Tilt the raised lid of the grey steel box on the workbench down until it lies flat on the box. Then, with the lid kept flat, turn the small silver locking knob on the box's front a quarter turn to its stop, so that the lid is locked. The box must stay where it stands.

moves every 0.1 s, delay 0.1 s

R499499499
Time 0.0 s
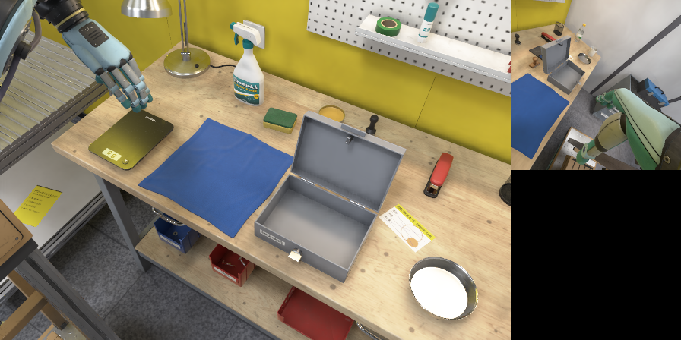C551 R435631409500600500585500447096t515488623i521606624m504606625r487607622l472604602e433549334

hold
Ri501500500r500489501l500498501
Ri502500500m501500500r500458494l502476507
Rm502500500r502437467l506446496
Rr503449447l507439468
Ri501500500r502476456l505461455
Rr501496479l501489465
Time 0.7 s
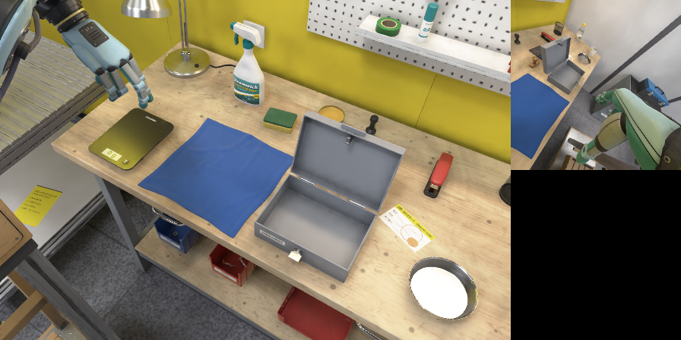C551 R435631409500600500585500447096t515488623i523606624m506606625r489543591l477550598e433549334

Rl500501483
Ri500498501r500501495
R507501500501498497500r500501496l501500497
R518504501503494494500t500505501i500495501m500497500l501500498
R536508502507488488500t500502501i500498501m500498500l500500499
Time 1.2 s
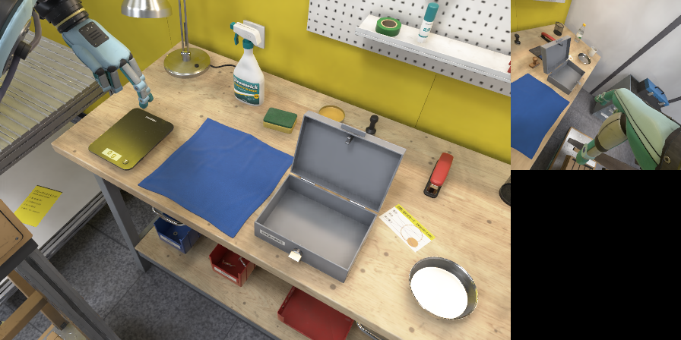C551 R436631409501600501585499448096t515488623i524604625m506606625r490540567l479539560e433549333

R553511503510482484500t500504501i500496500m500495500
R565513504512478481500t500505501i500496500m500495500
R571514504512475480500t500507501m500495500
R573514504512473481500i500496500m500494500
R574514504512472482500t500504500i500496500m500495500
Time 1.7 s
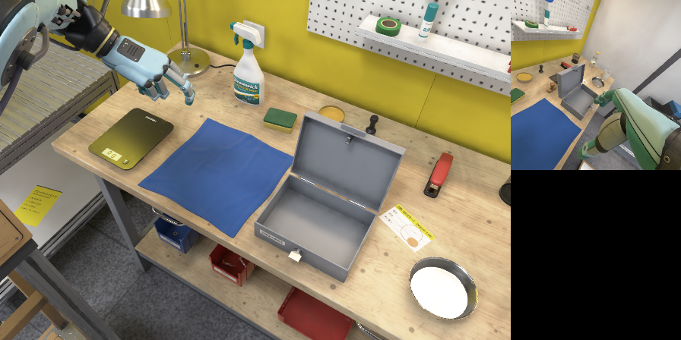C551 R461637411522596518594483472087t515496625i524597626m506599625r490540566l478539559e440547324

R575513503511471484500t500506500i500493500m500493500
R575513504510471485500t500508500i500496500
R575512504509470487500t500510500i500495500m500493500
R575513505508470488500t500509500i500493500m500492500e544527465
R576513505506470490500t500509500i500490500m500490500e547535463
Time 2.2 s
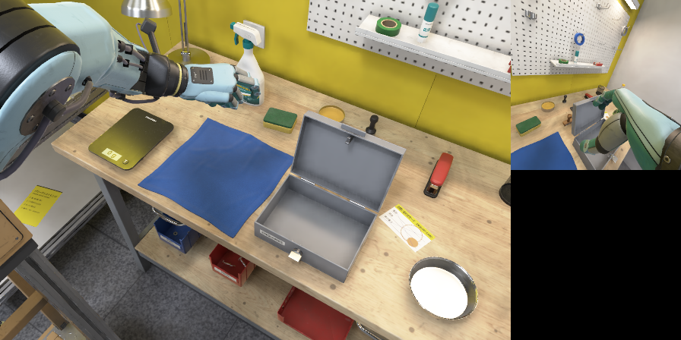C551 R491641414530587540594465504070t515505625i523590626m506591625r490540566l478539559e450549314

R577513505503470490500t500509500i500489500m500489500e548542463
R578513505500471492500t500509500i500489500m500489500e545547466
R578513505497472493500t500509500i500495500m500490500
R578515505493474495500t500503500i500495500m500495500
R578517506487477496500t500503500i500495500m501496500
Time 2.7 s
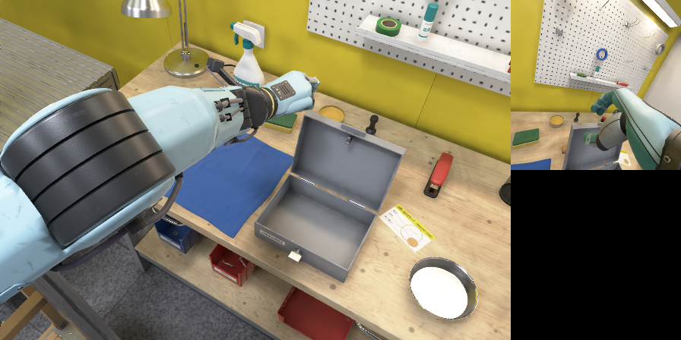C551 R523647418520582553579454541041t515519625i523575626m506574625r490540566l478539559e468566301

R569520506481483498500t500502499i500497499
R555520507477490499500t500507498i500496499m500496499r500500498l501500499
R542517508474496499500t500502500i500499500m500499500r500500499l501500500e473528575
R530513508474501499500r500500501e469533574
R520510507474505498500r500500501l500500501
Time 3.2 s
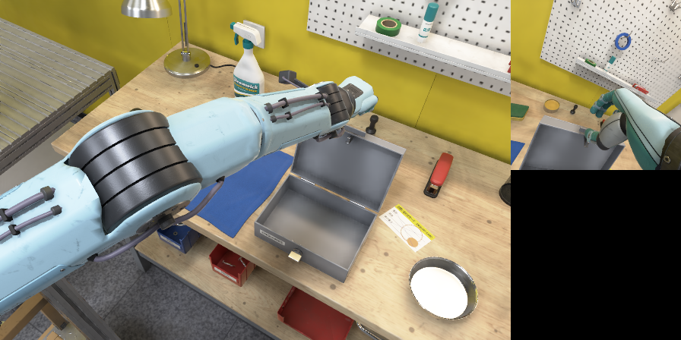C551 R552657420510595530565471570030t515525624i523570625m506569625r490540565l479539559e466585323

R510510507480506498500t500499500
R504511506486504498500
R501509503493503498500
hold
hold
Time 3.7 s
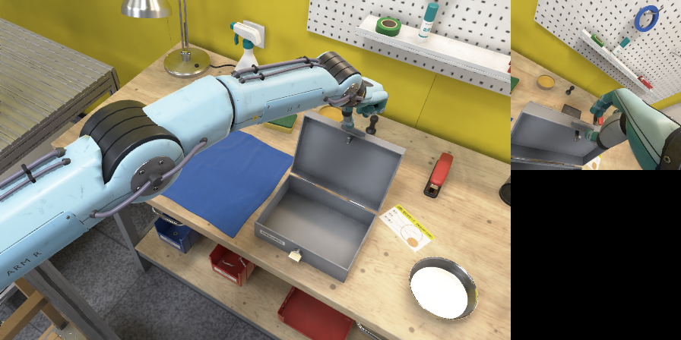C551 R556663421513599507569486571032t515523624i524570626m507570625r490540566l479539560e461597336

hold
R498499500
hold
R498503500499500500500t500503500i500496500m500497500
R498510501t500505500i500495500m500495500
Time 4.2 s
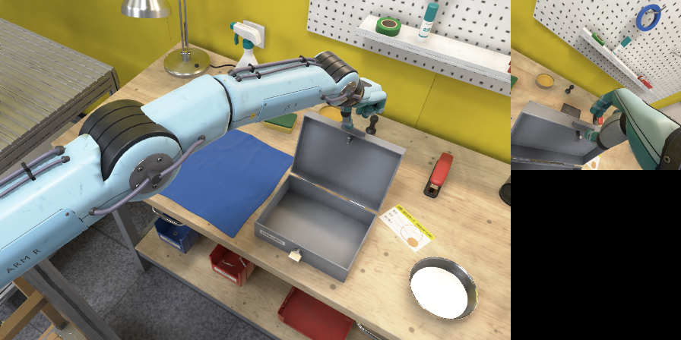C551 R556663421514599506569486571032t515523624i524570626m507570625r490540566l479539560e460597337

R498516501499499501500t500508500i500494500m500492500
R499517501t500505500i500494500m500495500
R499514499t500504500i500494500m500495500
R499509499t500504500i500494500m500495500
R498505499t500504500i500494500m500495500
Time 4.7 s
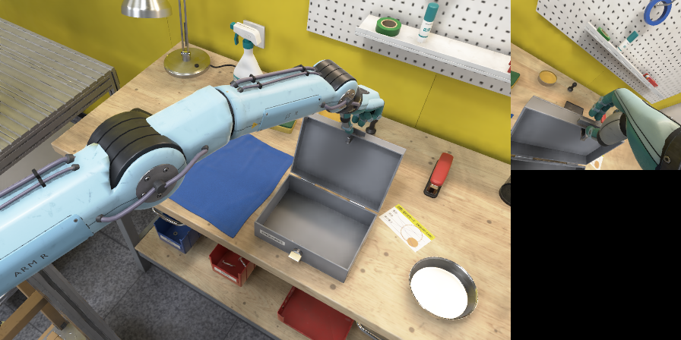C551 R556669421513599505569488572016t515531624i524562626m507562625r490540566l479539560e461603337

Rt500505500i500494500m500495500
Rt500505500i500494500m500495500
Rt500505500i500494500m500499500
Rt500506499
Rt500502500m500497499
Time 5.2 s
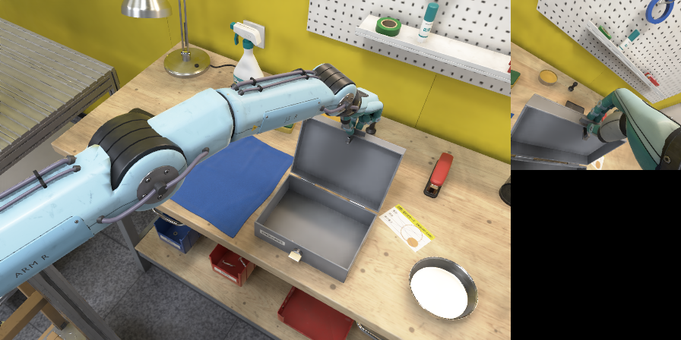C551 R556670421513599505569488572004t515537625i524553627m507558626r490540566l479539560e461603337

R498500498t501505498i499495498m499494498r500500499l500500499
R496499493502500498500t501509497i498493497m499492497r500500497l500500497
R491497485505500496500t501512495m499492496l501500497
R485495475508500493500t502512496i498493497r500500497
R480495467511500492500r500500497l501501498
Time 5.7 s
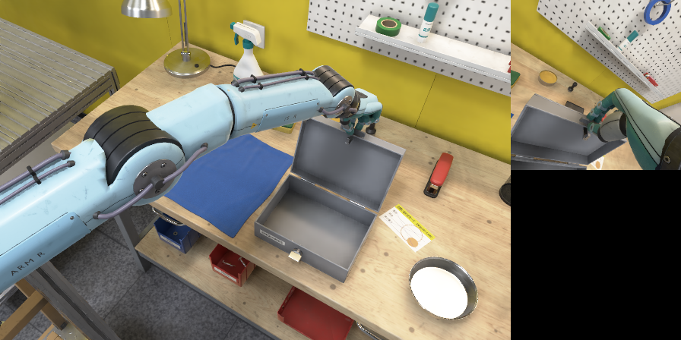C551 R555670420514599507568485571002t515538624i524553626m506557626r490540564l479539557e460597336

R476497460514500490500l501500498
R473500455516500489500r500500497l500500498
R471504453517499488500t501511496r500500497l500500498
R470508452517499488500
R471513453518498488500r500501497l500501498
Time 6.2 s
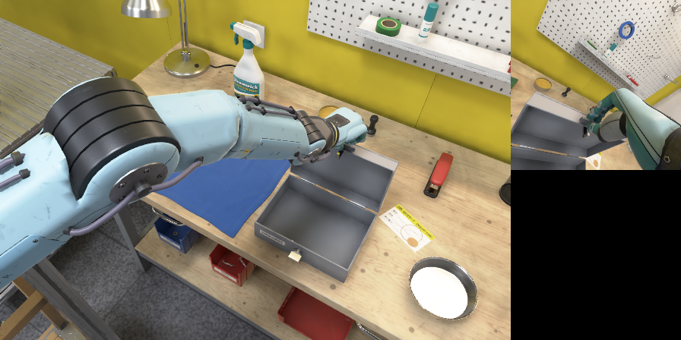C551 R545669404530591528564459565001t515538624i524552626m506556625r490540559l479540554e468572309

R472517455519498489500
R473522457519497489500
R474526458519497489500m500494498r499501499l500501499
R475530460519496488500
R477534463519496488500
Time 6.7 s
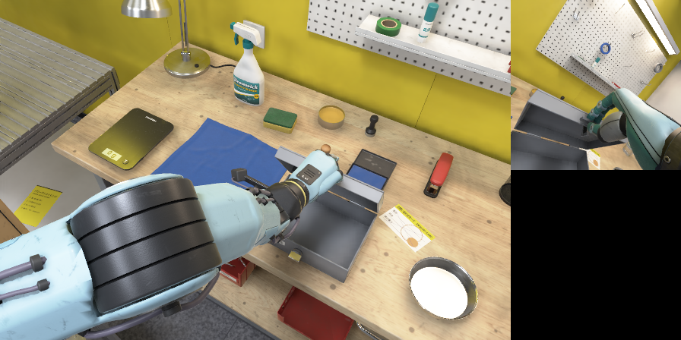C551 R535675388542577548554436555001t515538624i524552625m506555625r490541557l479541552e477579291

R479537466518495488500m499496499r500502499l500501499
R480541469518495488500
R483544472518494487500
R485547475518494486500
R487547479516494486500
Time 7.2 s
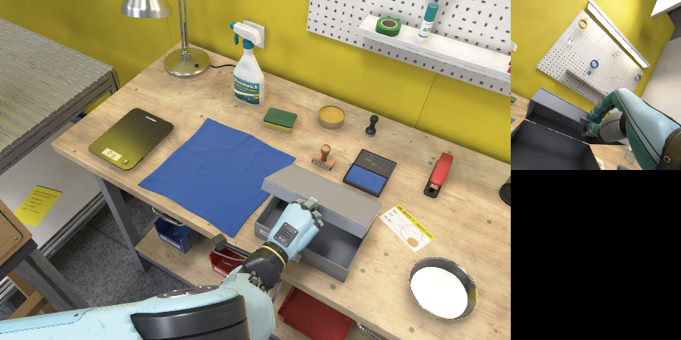C551 R527690374550554568538416539001t515537624i524551625m506554625r490543556l478542551e485605278

R489546484515495486500
R492541488513496488500
R494534492510497489500
R496525495507497492500
R497518497505498493500t500513496m500499499
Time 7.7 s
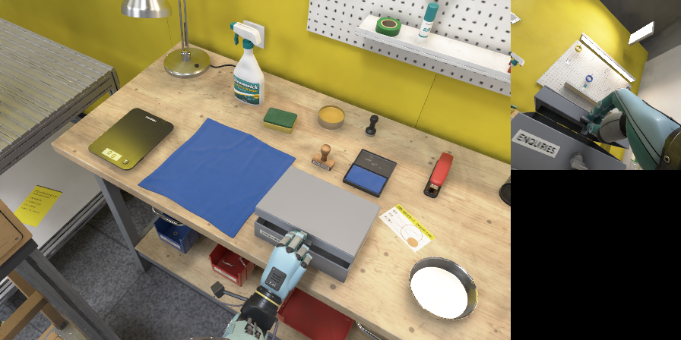C551 R523708368552528580519404522001t516536624i524551625m506553625r490543556l478542551e483636277

R498512498504498496500
R498509499503499497500
R499506499
R499504499501500498500
R499503500
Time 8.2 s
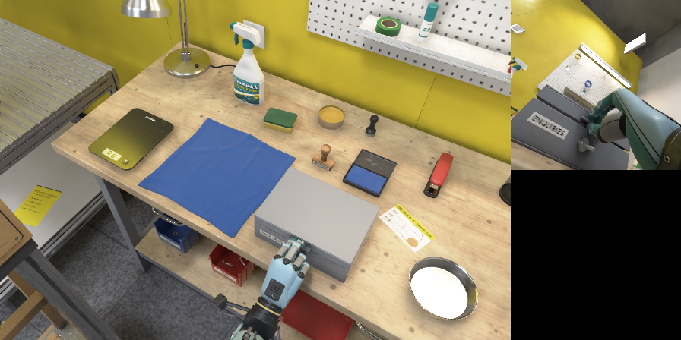C551 R522714367552520583512402516001t515536625i524551625m506553625r490543556l478542551e480646279

R499502500501500498500
R499502500t499514495
R499502500
R499503500
R499503500
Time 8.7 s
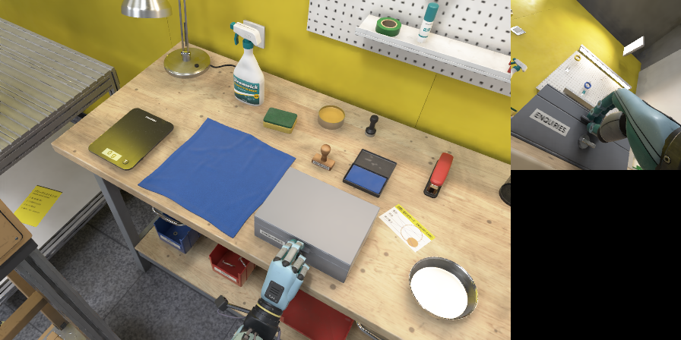C551 R522715367552518583510402515001t515537624i524553626m506554625r490543556l478542551e480649280

hold
Ri497491497
R499502501
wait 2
R499501500498500500500t500507498i499493498m500498499
R498501499497500501500t500501500i500498500m500499500
R496501494496500502500t500499500i500501500m500501500
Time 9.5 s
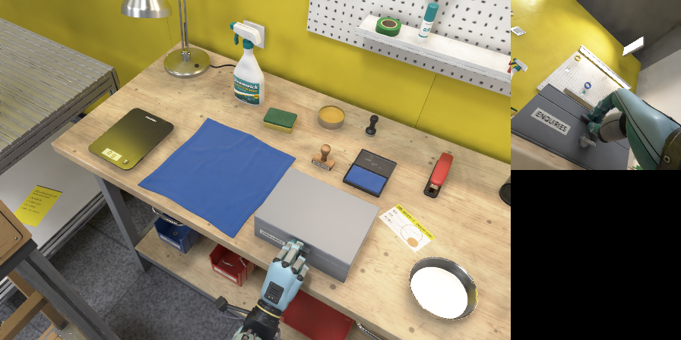C551 R522715367552518583509402515001t514539624i524555627m506555626r490543556l478542551e479649280

R492503489496500503500t500499500
R490507484496500503500t500498500i499500499m500500499
R489511482496500502500t500498500i499499499m500500499
R492516487t500495500i499503499m500503499r500499501l500499501
R496518493498500501500t500493501i500509500m500506500r500500503l501498504
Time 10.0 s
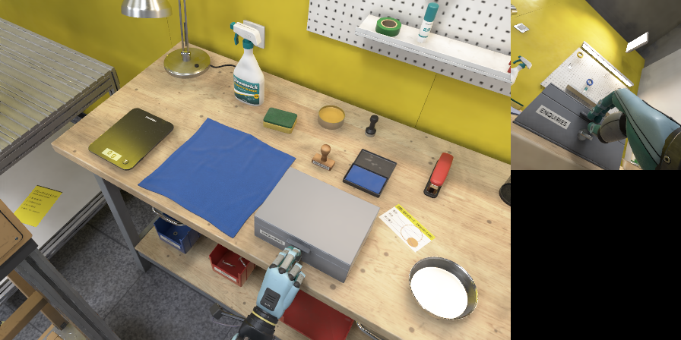C551 R520718362552524582513403520005t514537624i523556626m506557625r490543556l478542551e481646276

R501516501i500507499r500499504l500499503
R504511506t501500500i501501499m500500501r500497504l501498505
R504506508m500498500r500498506l500500503
R504503507t501504500r500499506l501499505
R503500505t500505500i500496500m500496499
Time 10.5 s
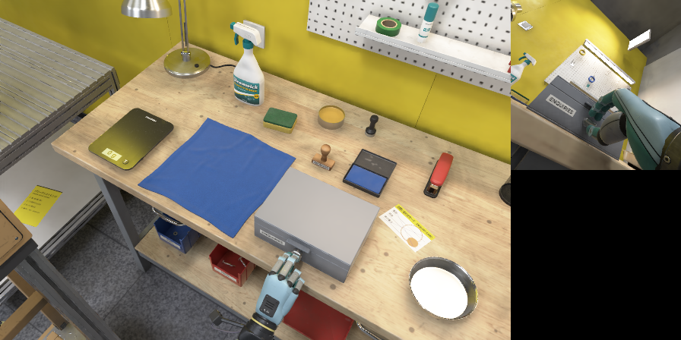C551 R520724362551526582514403522014t515533624i524561625m506561626r490540562l478540556e479651277

R501499504i500496500m500495500
R500499502t500504500i500496500m500495500
Rt500504500i500495500m501500500
Rt500499500i500495500m500501500
Rt500503499i499499499m500498499
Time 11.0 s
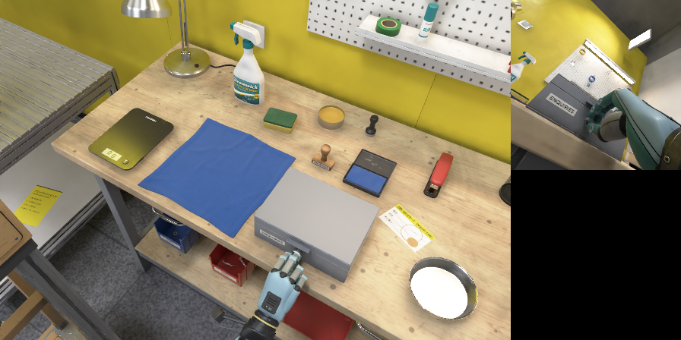C551 R521724364552526582514403522004t515538625i524556626m507557625r490540566l479539559e479651278

Rt501509497i498496498m499494498r500500498l500500499
Rt502516495i498494497m499492497r500500497l500500497
R499500500501500503500t502517494i498492497m499491497
R499500500504502507500r500500497
R499499501509504514500i498491497m500491496r500500497l501501498
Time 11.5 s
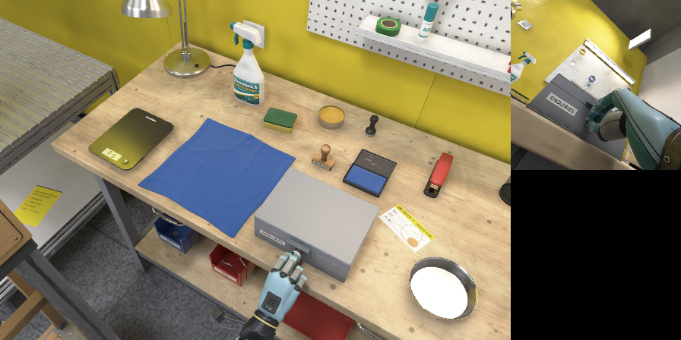C551 R521724364551526582514403522002t515539624i523556625m506556625r490540563l479539557e479651278

R500499501513507522500i499492497l501501498
R500500501518509529500r500500497l501501498
R499500501521511535500l500500498
R499500501523512538500r500501497l500500498
R499500500525513540500
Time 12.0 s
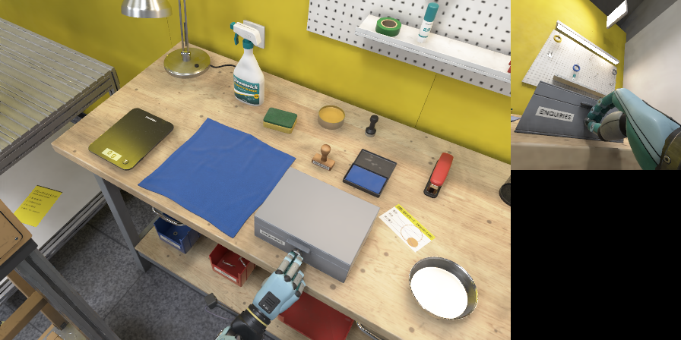C551 R521724364551526582545411500001t514539624i524555625m506557626r490540560l479540554e478655274

R500500500525513541500i499494498m499489495r500501498l500501498
R500500500526513542500
R500500500525513541500
R500499501524513540500i498495498m499488494r499501499l500501499
R499499501523512538500
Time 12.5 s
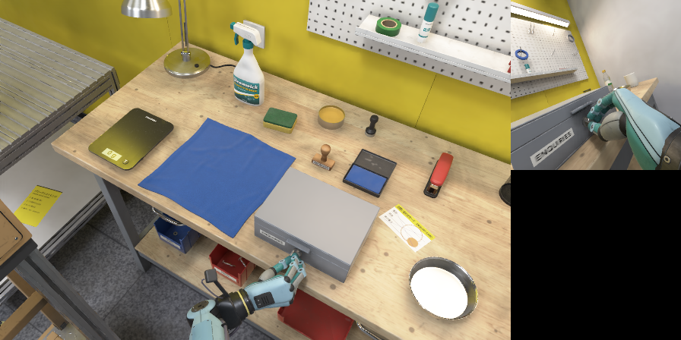C551 R521724364551526582582457462001t514539624i524554625m507558626r490541557l478541552e476659264

R499500500521511535500
R499500500519510532500
R499500500517509529500t503510496i500498499m499490495r500501499
R499499500515508525500t503511496i500497499
R500499500512506520500
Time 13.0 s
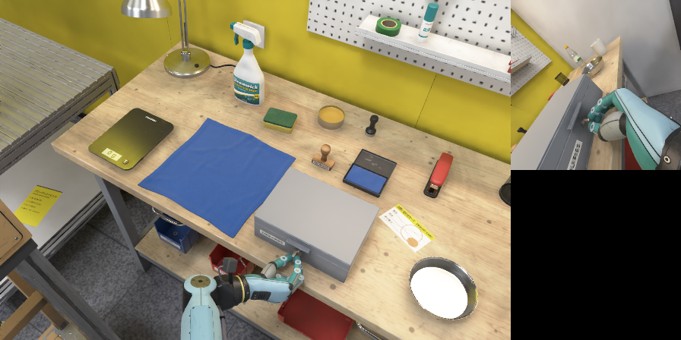C551 R521724364551526582582515444001t514540624i523554625m507558626r490542556l478542551e474662255

R499499500509504514500t503510497i499497499
Rt504512496m498488494
Rt505514495i499497499m498487493
Rt505516494m498486493
R499500501
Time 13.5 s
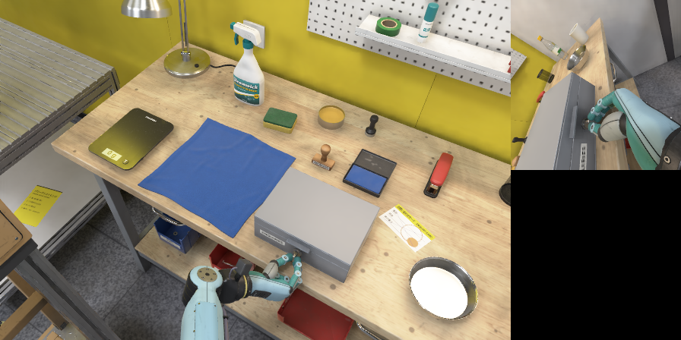C551 R521724364551526582573537443002t513539624i523553624m506559626r490543555l478542551e473663252

hold
R499499500t506516494m500487493
hold
Rm499486492
hold
Rt505513495m499487494
R499499500499500498500t502506499i500499500m500495498
R499499501497499496500t501500500i500501500m501500500
R498499500495498493500t500499500m500501500
R497499498494497491500t500501500i500499500m501499500
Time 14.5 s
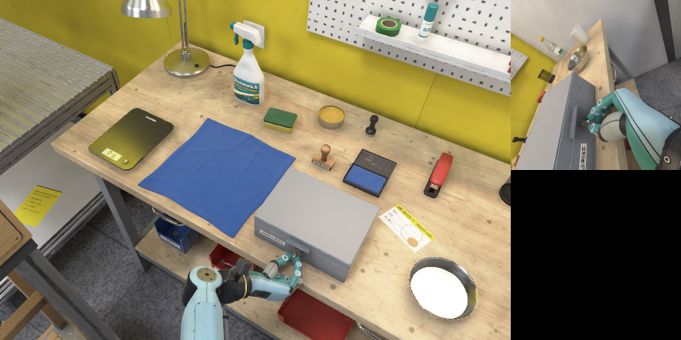C551 R521724364551526582574535443003t513538624i523554625m506559626r490543555l478542551e473663252

R495498493495497491500t500501500i500499500m500499500
R492495488496497493500t501500500i500500499m500500499
R487489480496498494500t500496499i500504499m500504499
R482483472496498493500t501499500i500502500m500499500r500499504l501498502
R479479467496498493500t501496500i500505501m500501500l500499503
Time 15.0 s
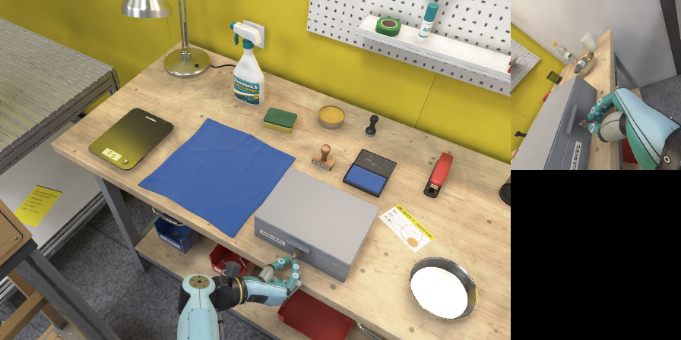C551 R518722359551526582580521444007t513537624i523556624m507561625r490543556l478542551e473660248

R478476465497498493500r500498507l501498506
R481478471497499495500t501493500i500507500m499505499r500499504l500499504
R485482478498499496500t501491501i500509501m499508500r500500502
R491489487t501489500i500511500m500510500r500500502l500500502
Rt500489500i500511500m500511500r500499503
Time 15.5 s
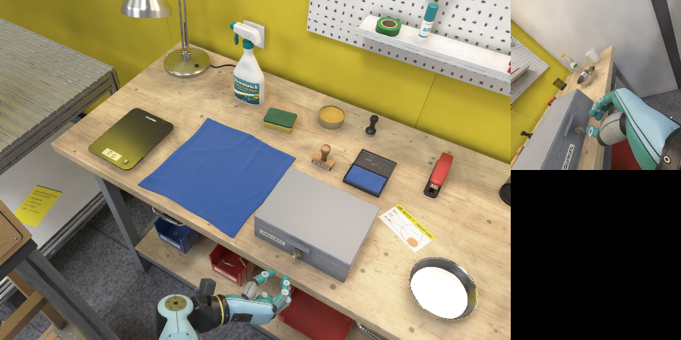C551 R510714347551526582582513445019t515530624i523564625m506565625r490541562l478540556e473654239

Rt500489500i500511500m500511500
Rt500488500i500511500m500511500r500500502l501500501
Rt500488500i500511500m500511500
Rm500507500l500500501
Rl500499501
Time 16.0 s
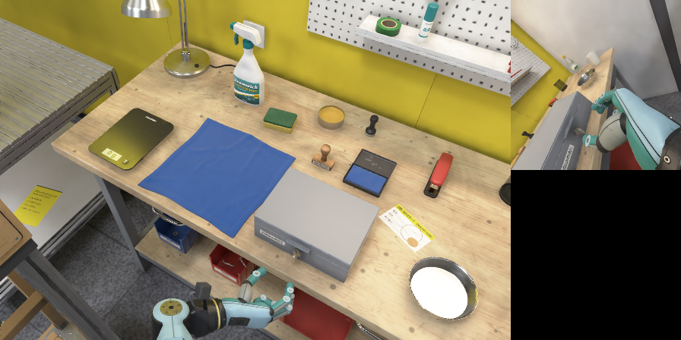C551 R510713346551526582583512445057t515511624i523583625m506583625r490540566l479540559e473653237

hold
hold
hold
hold
hold
